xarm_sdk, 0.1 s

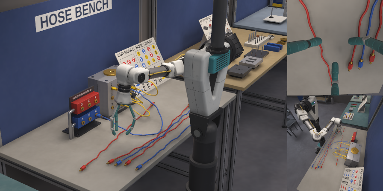R 448 30 92, 0 20 -98, -86 50 10, 60, tips 0 -37 200, 31 18 199, -32 18 200. Base. Camera -831 1565 1159, 54 -74 -40, -80 -60 0
arm.set_servo_cartesian([448.1, 30.5, 91.6, 173.9, 9.8, -120.9])
arm.set_gripper_position(292)
arm.move_thumb(0.0, -36.7, 199.6)
arm.move_index(31.4, 18.4, 199.5)
arm.move_middle(-31.5, 18.0, 199.7)
base.move(0.0, 0.0, 0.0)

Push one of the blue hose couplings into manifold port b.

arm.set_servo_cartesian([414.2, 70.2, 81.4, 172.9, 11.3, -107.6])
arm.set_gripper_position(294)
arm.move_thumb(0.0, -36.8, 199.8)
arm.move_index(32.3, 18.7, 199.5)
arm.move_middle(-31.6, 18.4, 199.8)
base.move(0.1, 0.0, 0.0)
